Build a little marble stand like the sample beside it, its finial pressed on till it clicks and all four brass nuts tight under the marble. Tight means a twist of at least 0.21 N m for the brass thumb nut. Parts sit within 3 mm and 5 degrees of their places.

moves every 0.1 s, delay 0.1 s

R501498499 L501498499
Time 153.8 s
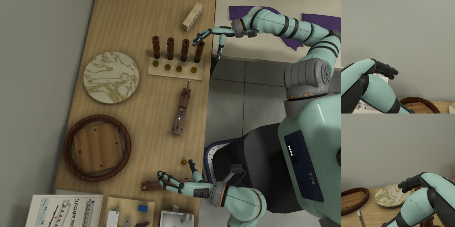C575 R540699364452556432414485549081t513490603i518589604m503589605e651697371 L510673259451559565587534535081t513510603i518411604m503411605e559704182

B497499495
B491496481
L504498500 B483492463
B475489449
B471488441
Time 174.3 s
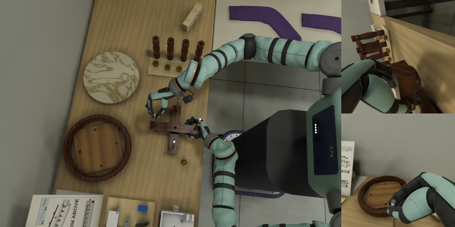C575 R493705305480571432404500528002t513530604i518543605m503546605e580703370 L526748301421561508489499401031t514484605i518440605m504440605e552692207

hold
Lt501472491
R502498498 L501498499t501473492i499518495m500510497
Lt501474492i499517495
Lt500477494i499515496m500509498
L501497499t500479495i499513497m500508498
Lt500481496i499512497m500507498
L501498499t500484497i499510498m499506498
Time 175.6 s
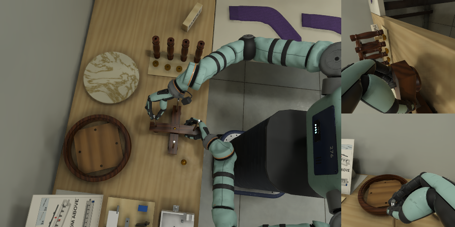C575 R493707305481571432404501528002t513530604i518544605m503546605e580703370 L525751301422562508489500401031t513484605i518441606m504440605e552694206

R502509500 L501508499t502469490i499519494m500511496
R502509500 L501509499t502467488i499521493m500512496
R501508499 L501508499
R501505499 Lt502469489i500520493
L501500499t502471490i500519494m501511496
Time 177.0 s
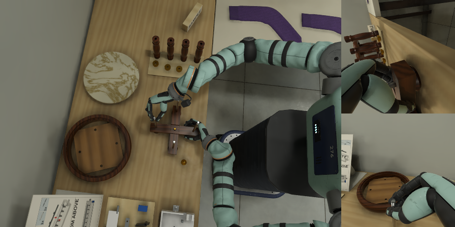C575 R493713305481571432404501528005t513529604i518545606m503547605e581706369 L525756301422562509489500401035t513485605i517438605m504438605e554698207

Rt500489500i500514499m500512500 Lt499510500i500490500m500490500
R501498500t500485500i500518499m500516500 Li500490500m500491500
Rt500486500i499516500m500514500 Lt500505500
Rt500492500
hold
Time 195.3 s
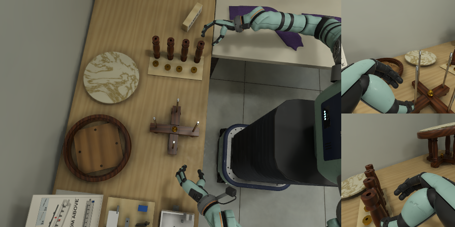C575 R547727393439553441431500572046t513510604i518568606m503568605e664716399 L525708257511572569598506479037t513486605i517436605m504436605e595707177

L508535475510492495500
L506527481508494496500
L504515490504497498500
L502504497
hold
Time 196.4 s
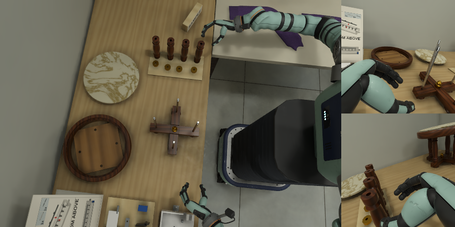C575 R547727393439553441431500572046t513510604i518568606m503568605e664716399 L528724245506558581600500492037t513485605i517436605m504436605e613717176

R490507489
R489507489
R490506489
R491506489
R493504492
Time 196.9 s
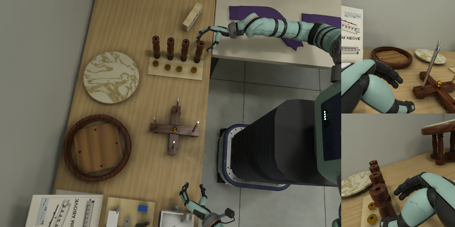C575 R542731388439553441431500572046t513510604i518568606m503568605e658721395 L528724245506558581600500492037t513486605i517436605m504436605e613717177

hold
R500499499
R501499500
hold
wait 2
R501499501
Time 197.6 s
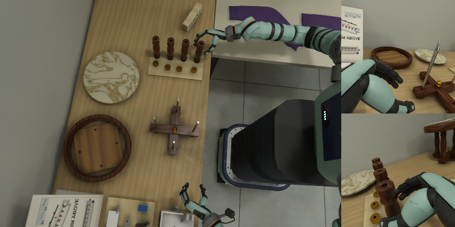C575 R540733386439553441431500572046t513510604i518568606m503568605e656723394 L528724245506558581600500492037t513486605i517436605m504436605e613717176

hold
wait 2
Rt500506500i500495500m500494500
Rt500512500i500489500m500489500
Rt500512500i500488500m500488500
Rt500511500i500493500m500490500
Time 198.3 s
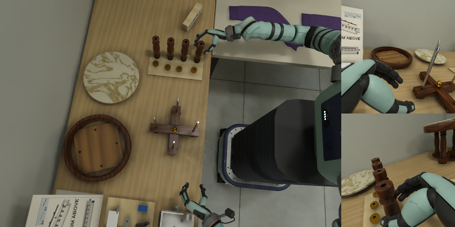C575 R540733386439553441431500572037t513514605i518564606m503564605e656723394 L528724245506558581600500492037t513486605i517436605m504436605e613717176

Rt500504500i500494500
Rt500501500i500496499m500500499
Rt500505498i500493498m500500499
Rt501510497i500493498m500499499
R501495500
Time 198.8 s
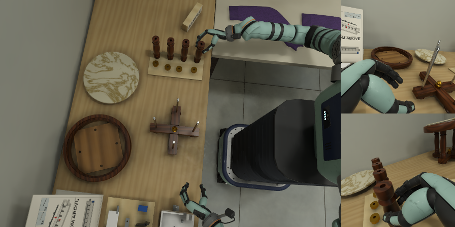C575 R540733386439553441431500572024t513519605i518557606m503556605e656723394 L528724245506558581600500492037t513485605i517436605m504436605e613717176

R501488500t501511497i500492498m500497499
R501479499t501510498
R501470499
R500462497500498500500
R498455493501494500500
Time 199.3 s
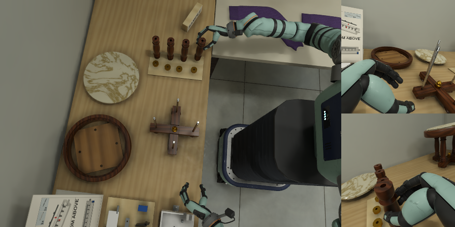C575 R540725386439553441431500572023t513521604i518556606m503555605e655721396 L528724245506558581600500492037t513486605i517436605m504436605e613717176

R497451490501492500500
R497450489500491500500
R497450488500490500500e480470523
R497450488501491500500
R496452485501491500500
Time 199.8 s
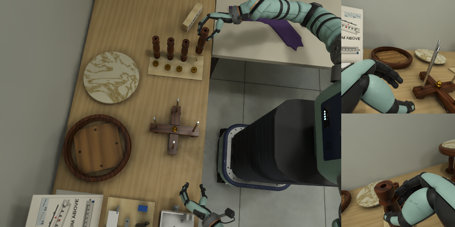C575 R538699380448554434421500562023t512521604i518556606m503555605e646707410 L528724245506558581600500492037t513486605i517436605m504436605e613717176

R494455478500489500500
R491463470500489500500
R488472462500490500500e464483501
R487482456500490500500e461492495
R487491452500490501500e461499490
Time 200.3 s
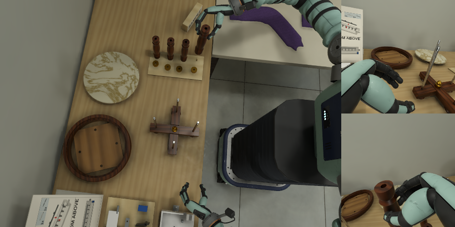C575 R534678366462555426411500546023t512521604i518556606m503555604e630691416 L528724245506558581600500492037t513486605i517436605m504436605e613717177

R487497452500491501500e462504486
R487499451500491500500e460505482
R486500451500492500500e460506478
R486500451500492500500e461506475
R487499451501491501500
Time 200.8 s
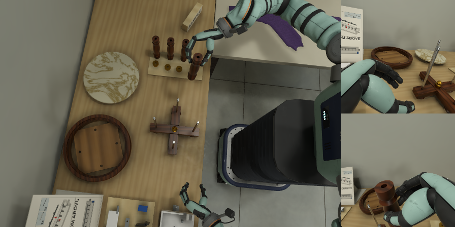C575 R526676340475556421405500530023t512521604i518556606m503555605e608691408 L528724245506558581600500492037t513486605i517436605m504436605e613717176

R486500451500491501500t502510498i499492498
R486500451500492500500
R487500450500492500500
R486500450500492500500
R486500451500492500500
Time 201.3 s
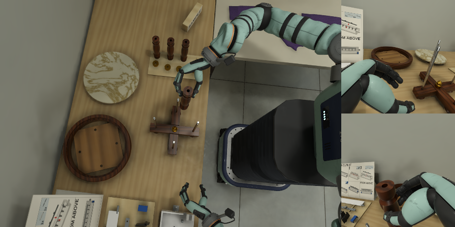C575 R518677313489557419401500514023t513521604i518556606m503555604e589691392 L528724245506558581600500492037t513486605i517436605m504436605e613717176

R487500451500492501500e475500460
R487500451500492501500e478499458
R490504460500493501500e484499466
R495511475500496501500e493505478
R498511488
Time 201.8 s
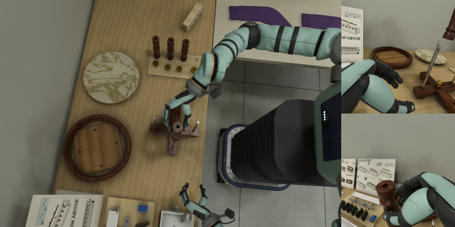C575 R511678287502558418400500498023t513521604i518556606m503555604e576690373 L528724245506558581600500492037t513485605i517436605m504436605e614717176

R501505496500500500500
R502501500500500500500
hold
hold
R500501502502500500500
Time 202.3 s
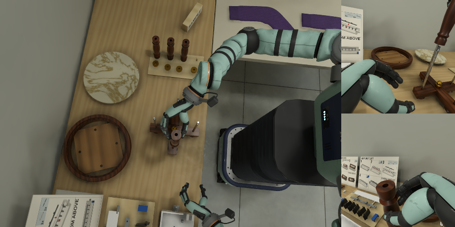C575 R510681284502558418400500497023t513521604i518556606m503555604e576692370 L528724245506558581600500492037t513486605i517436605m504436605e614717176

R499504503503500500500
R500507502502500500500
R501510501
R502518501
R502527501
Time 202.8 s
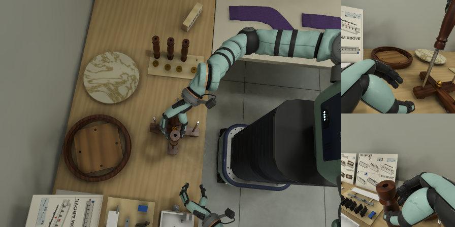C575 R509685284503560420400500497023t513521604i518556606m503555604e576693370 L528724245506558582600500492037t513486605i517436605m504436605e614717176

R501532501
R501534501
R501534501
R502533501
R502534501
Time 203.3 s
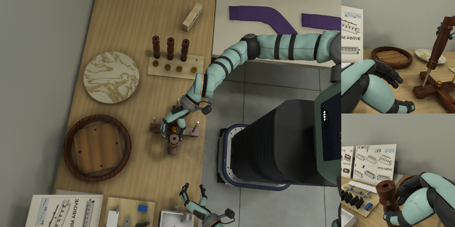C575 R509704284503560420400500497023t513521604i518556606m503555604e582703369 L528724245506558581600500492037t513486605i517436605m504436605e614717176

R501534501
R501532501
R501529501
R501523501
R501515501
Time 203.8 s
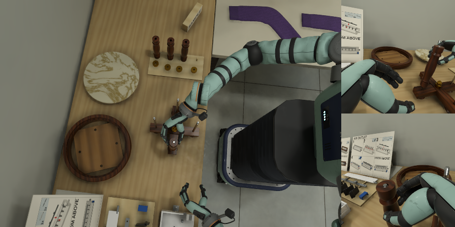C575 R509723284503560420400500497023t513521604i518556606m503555604e587711368 L528724245506558581600500492037t513486605i517436605m504436605e614717176

R502507500
hold
R501499501
hold
Rt500508499i499494499
Rt500503500i500498500m500499500
Rt500499500i500501500m500501500
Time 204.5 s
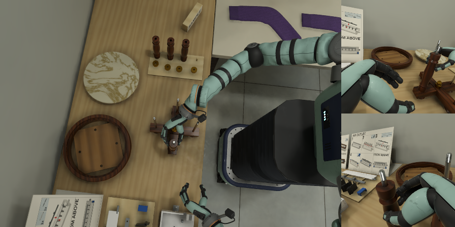C575 R509727284503560420400500497023t513520605i518557606m503555604e589712367 L528724245506558582600500492037t513486605i517436605m504436605e614717176

R501498501t500499500i500501500m500502500
Rt500498500i500502500m500503500
Rt500498500i500502500m500503500
Rt500494499i500507499m500506500
Rt500491499i500510499m500510500
Rt499493500m500509501
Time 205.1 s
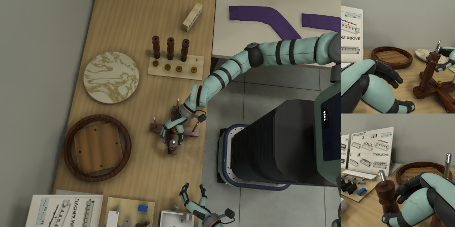C575 R509727285503560420400500497033t513516604i518562606m503560605e589712367 L528724245506558582600500492037t513485605i517436605m504436605e614717176

hold
Rm500503500
hold
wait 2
R501496500
R501484500
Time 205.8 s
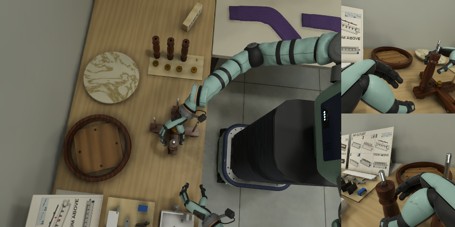C575 R509727284503560420400500497046t513510605i518569605m503568605e589712367 L528724245506558582600500492037t513486605i517436605m504436605e614717176

R501471501
R502459501
R502452502
R503454508500501500500
R505461517500503500500
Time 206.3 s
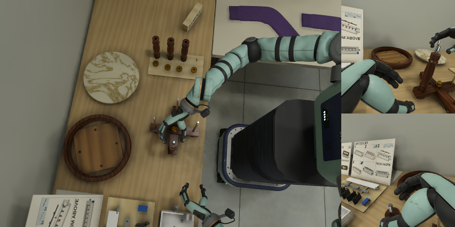C575 R510708285502560420400500498046t513510605i518569605m503568605e584706369 L528724245506558582600500492037t513486605i517436605m504436605e614717176

R508475531499507500500
R511489544498509501500
R512497550498510501500
R512499551499510500500
R512499550499510500500
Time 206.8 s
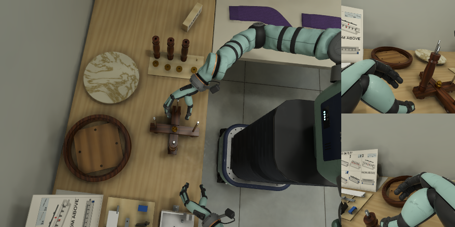C575 R514699306489559420401499513046t513510605i518569605m503568605e590704383 L528724245506558582600500492037t513486605i517436605m504436605e614717176

R512500549499511500500
R512500549499511501500
R512500550499510501500e532503523
R512500550499510500500
R512500550499511500500
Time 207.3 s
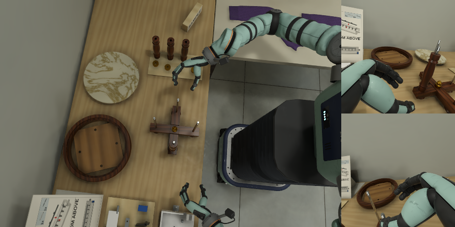C575 R520699334472557423406499533046t513510605i518569605m503568605e607706399 L528724245506558582600500492037t513486605i517436605m504436605e614717176

R511500549499511500500
R511500549499511500500
R512500549499511501500
R512500549499511501500
R511500550499511501500
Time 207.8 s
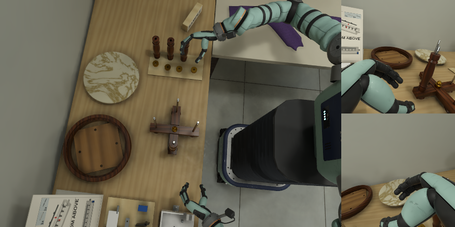C575 R525699361456555429415499552046t513510605i518569605m503568605e626703409 L528724245506558581600500492037t513486605i517436605m504436605e613717176

R511500550499511500500
R511503549499511500500
R511508547499511501500e525504500
R510520541499510501500
R508533532500508500500
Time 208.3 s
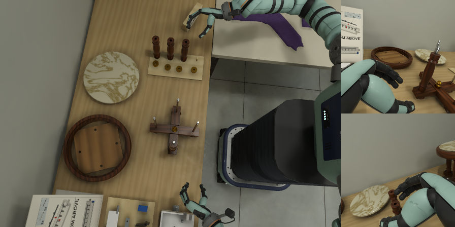C575 R530702388442553438427500568046t513510605i518569605m503568605e642701413 L528724245506558581600500492037t513486605i517436605m504436605e613717176

R504543519
R502546507
R501541501500501500500
R501531499
R502516499
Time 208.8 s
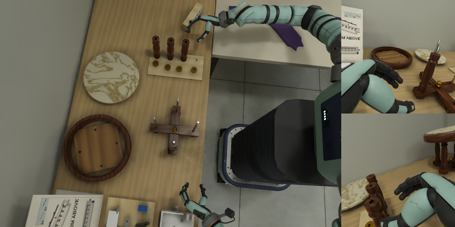C575 R532725395439553441431500572046t513510605i518569605m503568605e648710407 L528724245506558581600500492037t513486605i517436605m504436605e613717176

R502504500
hold
hold
R495502494
R490505489
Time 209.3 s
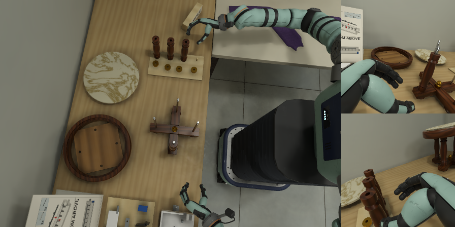C575 R532728395439553441431500572046t513510605i518569605m503568605e649712405 L528724245506558581600500492037t513485605i517436605m504436605e613717176

R489506488
R490507488
R490506489
R491505491
R495502494
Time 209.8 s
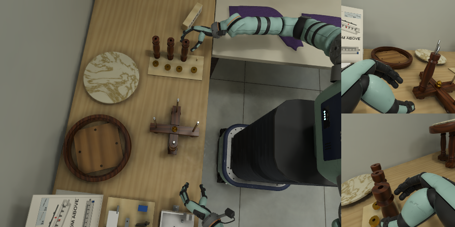C575 R525732389439553441431500572046t513510605i518569605m503568605e642718401 L528724245506558581600500492037t513486605i517436605m504436605e613717176

hold
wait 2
Rt500503500i500497501m500498501
R501499500t500509500i500491501m500492501
Rt500512500i500488500m500488500
Rt500512500i500487500m500487500
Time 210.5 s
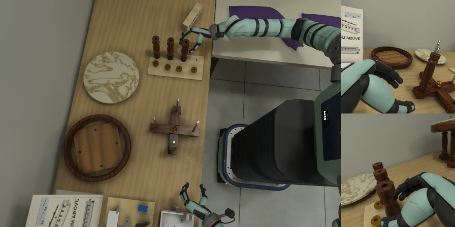C575 R524733388439553441431500572041t513512605i518566606m503566606e641719399 L528724245506558581600500492037t513486605i517436605m504436605e613717176

Rt500504500i500492500m500494500
Ri500498500
Rt501505498i499496498m501500499
Rt501510498i499495498m501499499
R501497500t501511497i499493498m500498499
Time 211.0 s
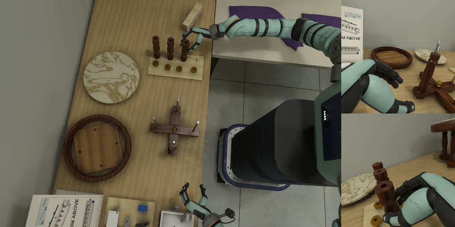C575 R524733388439553441431500572025t513519605i518557606m503556606e641719399 L528724245506558581600500492037t513486605i517436605m504436605e613717176

R501491500t501511498m500497499
R501483500
R501473499i500492498
R500464498500498500500
R498457495500495500500
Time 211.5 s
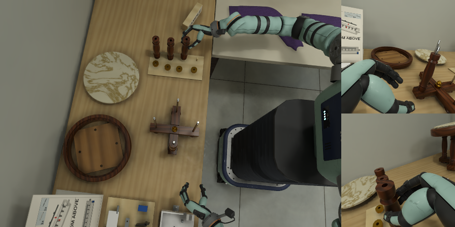C575 R524726388439553441431500572023t513521605i517557606m503556605e640717401 L528724245506558581600500492037t513485605i517436605m504436605e613717176

R497452491501491500500
R496448489501489500500
R496448489501489500500
R495448488501488500500
R494449485501488500500
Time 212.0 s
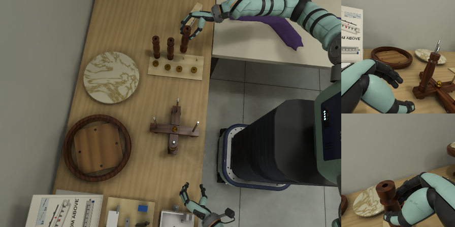C575 R522701383449554433420499561023t513521605i518557605m503556605e633701412 L528724245506558581600500492037t513486605i517436605m504436605e613717176

R492453479500487500500
R489459472500485500500e467480498
R485469463501485500500e461489491
R483480456501486500500e459495485
R482490453501486500500
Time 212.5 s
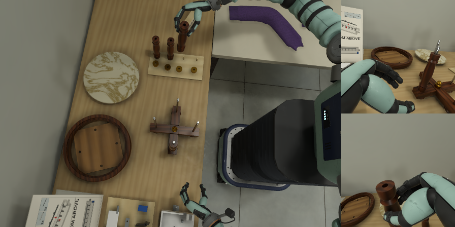C575 R517678369468556423407499538023t513521605i518557605m503556605e616687414 L528724245506558581600500492037t513486605i517436605m504436605e613717176

R482496452501487500500
R482499452501487500500
R482500452501487500500
R481500451501488500500
R481500451501488500500
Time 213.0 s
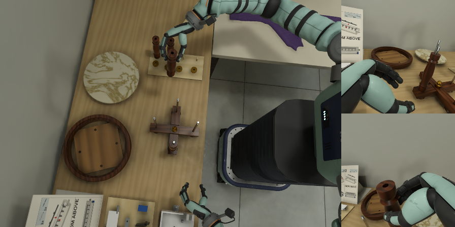C575 R507676342490558419401500512023t513521605i518557605m503556605e595686401 L528724245506558581600500492037t513485605i517436605m504436605e613717176

R481500451501488501500
R481500451501488500500
R482501451501488500500
R483502454500489500500
R488508467500492500500
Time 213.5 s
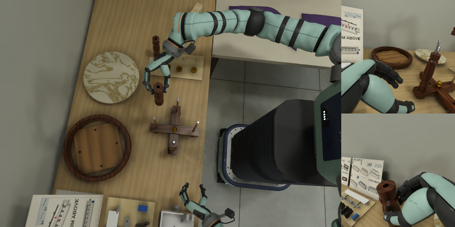C575 R496677315510559420401500488023t513521605i518557605m503556605e577682380 L528724245506558581600500492037t513485605i517436605m504436605e614717176

R494513481500496501500
R499510493500499501500
hold
hold
hold
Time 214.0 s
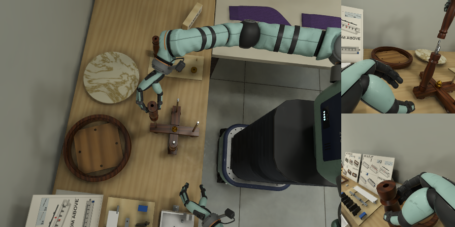C575 R493681305517559421402500479023t513521605i518557605m503556605e573682371 L528724245506558581600500492037t513486605i517436605m504436605e614717176

R500503501
R499507501501500499500
R500508501
R502510501
R502519501
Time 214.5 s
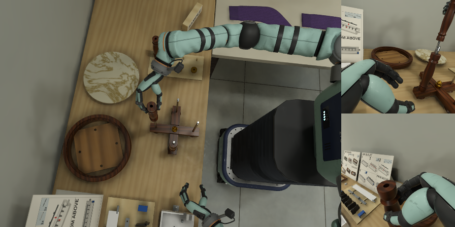C575 R492684306517560422402501480023t513521605i518557605m503556605e573683370 L528724245506558581600500492037t513485605i517436605m504436605e614717176

R502527501
R501532501
R501533501
R501533500
R502534500
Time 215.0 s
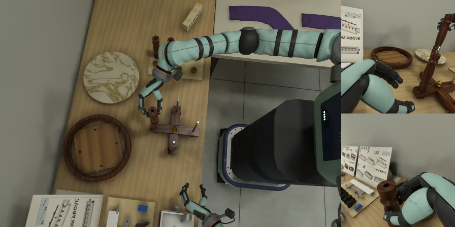C575 R492700306517560422402501479023t513521605i518557605m503556605e575691369 L528724245506558581600500492037t513486605i517436605m504436605e614717176

R502534501
R501533501
R501531501
R502529501
R502523501
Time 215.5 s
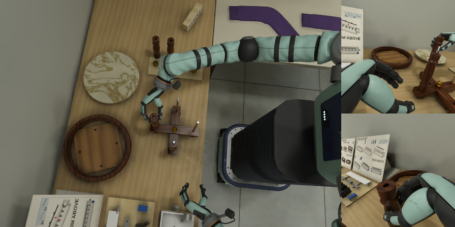C575 R492719306517560422402501479023t513521605i518556605m503556605e578699365 L528724245506558581600500492037t513486605i517436605m504436605e614717176

R501515501
R501507500
hold
hold
Rt500505499i500496499m500499500
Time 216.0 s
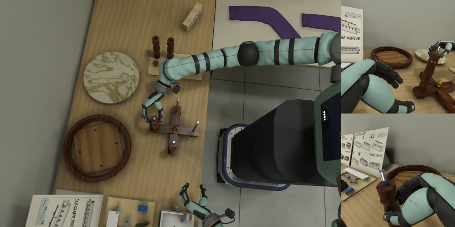C575 R492727306517560422402501479023t513521605i518556605m503556605e579701362 L528724245506558581600500492037t513486605i517436605m504436605e614717176

R501498501t500499500i500499500m500499500
Ri500501500m500501500
Rt500499500i500502500m500502500
Rt500498500i500503500m500503500
Rt500497500i500503500m500504500
Rt500492500i500508500m500509500
Rt500492500i500509500m500510500
hold
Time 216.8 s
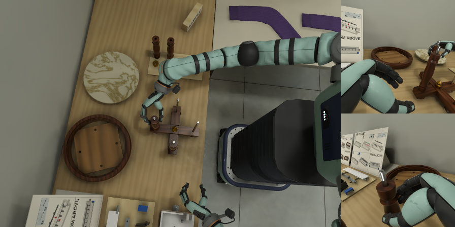C575 R492727306517560422402501480033t513516605i518561606m503561605e579701362 L528724245506558581600500492037t513486605i517436605m504436605e614717176

hold
Rt500499500
hold
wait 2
R502490500
R502476500
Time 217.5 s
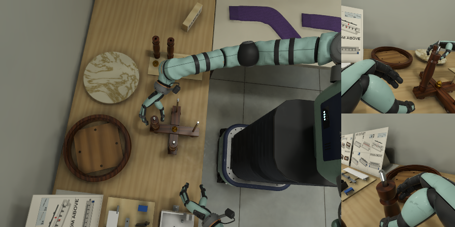C575 R492727306517560422402501480046t513510605i518568606m503569605e579701362 L528724245506558581600500492037t513486605i517436605m504436605e614717176

R502463501
R502453501
R503451505499501500500
R505457514499504500500
R509469527499508500500
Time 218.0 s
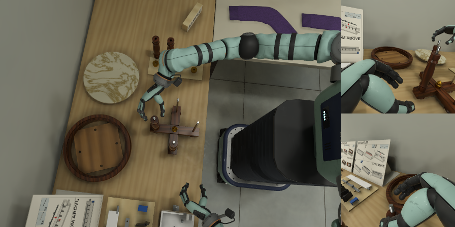C575 R492707306516560422402501481046t513510605i518568606m503569605e577695368 L528724245506558582600500492037t513485605i517436605m504436605e614717176

R513485541499512500500
R516494550498515501500
R517498552498516501500
R516499551498516501500
R516499550498515500500e532508528
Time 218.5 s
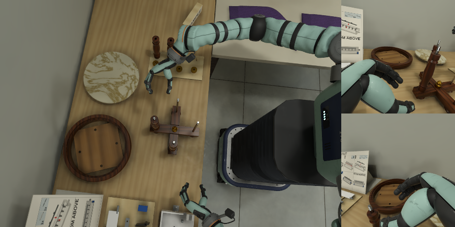C575 R498699328496559419400500505046t513510605i518568606m503569605e589697389 L528724245506558582600500492037t513486605i517436605m504436605e614717176

R516500550499515500500
R515500550499516501500
R516499550498516501500
R516499550499516500500
R516499550499516500500
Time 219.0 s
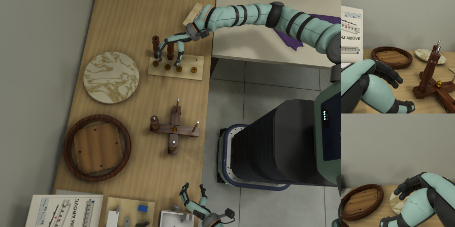C575 R506699357470556423406499535046t513510605i518568606m503569605e608699404 L528724245506558582600500492037t513485605i517436605m504436605e614717176

R515500550499516501500
R515501549499516501500
R515503549499516500500e526504507
R514512545499515500500
R512526538499513500500
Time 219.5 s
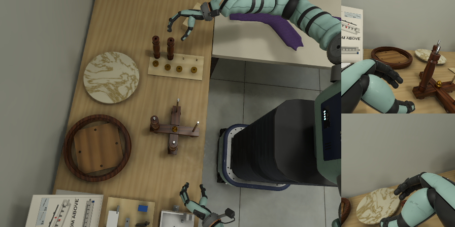C575 R513700384448554434421499562046t513510605i518568606m503569605e625699411 L528724245506558581600500492037t513485605i517436605m504436605e613717176

R508537527499509500500
R504546514
R502546504501502500500
R501538500
R501525499
